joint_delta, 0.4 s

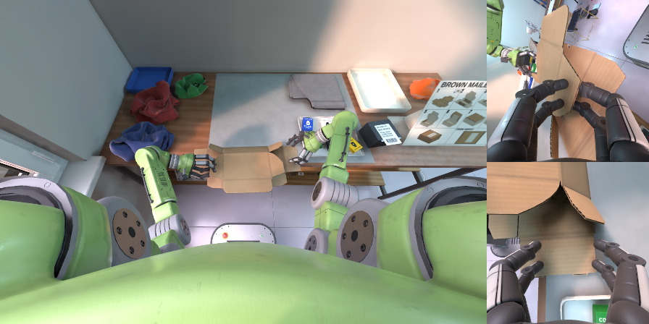R joints 23 -7 64 34 77 -130 29, 490 -238 26, -1 52 -85, 100 -1 -2, 80, tips 19 -48 147, 18 48 147, -18 48 146, -18 -49 146. L joints 27 -20 42 70 124 -152 -16, 392 135 52, 1 -89 -46, -37 43 -83, 5, tips 18 14 145, 18 -7 142, -18 -13 144, -18 8 143. Torso joints 708. Base. Head 0 64. Camera 93 1 734, 44 0 -90, 0 -100 0

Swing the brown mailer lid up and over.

R503492491512496515482501i500500500m500488500r500514501 L494483563466521477636526t500511502i500483504m500485504r500515504
